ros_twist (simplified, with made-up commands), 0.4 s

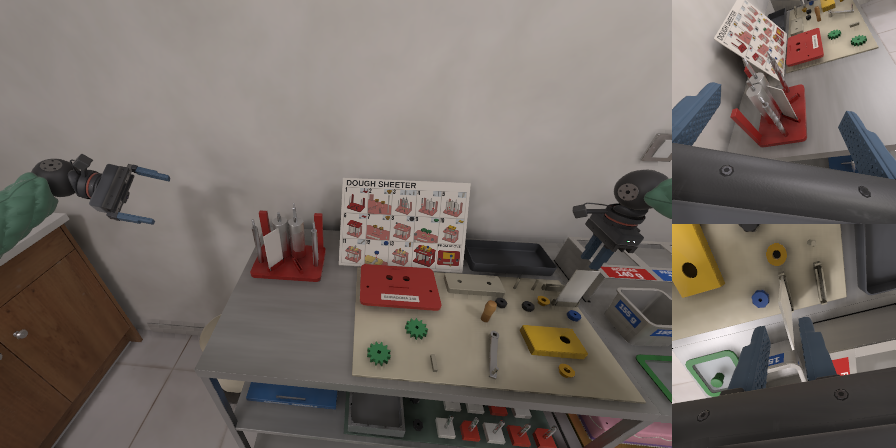R 557 -788 1051, 0 1 -100, 95 -33 0, 28. L 847 296 1199, -11 -94 -31, -79 28 -55, 110. Base. Camera 146 -21 1569, 79 -16 -59, -20 -98 0

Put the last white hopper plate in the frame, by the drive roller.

right_twist: {linear: {x: -0.006, y: -0.021, z: -0.082}, angular: {x: 0.00, y: 0.01, z: 0.06}}
right_gripper: {position: 0.028}
left_twist: {linear: {x: 0.002, y: 0.001, z: -0.001}, angular: {x: 0.00, y: 0.00, z: 0.00}}
left_gripper: {position: 0.110}
cmd_vel: {linear: {x: 0.000, y: 0.000}, angular: {z: 0.000}}
